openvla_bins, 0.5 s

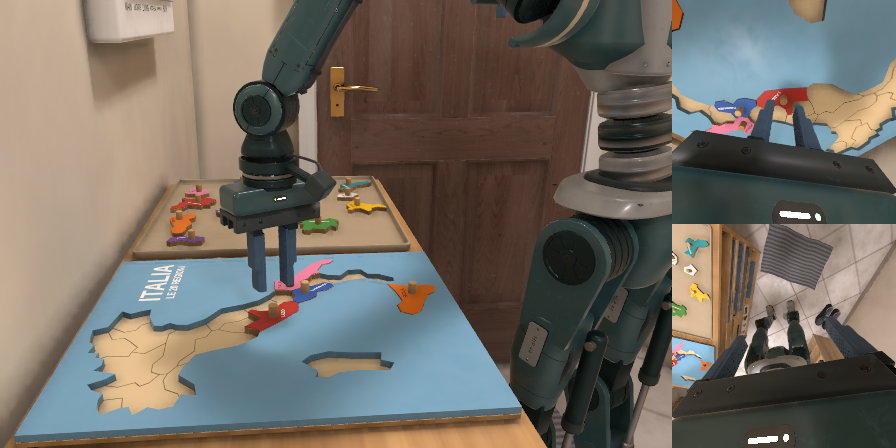R 380 -438 1266, 0 95 32, 81 -19 55, 110. L -78 66 759, 0 95 31, -83 18 -53, 27. Base. Camera 375, 0 -95 -32

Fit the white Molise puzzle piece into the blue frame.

128 128 128 128 128 128 255 132 91 179 129 115 124 63 128 128 128
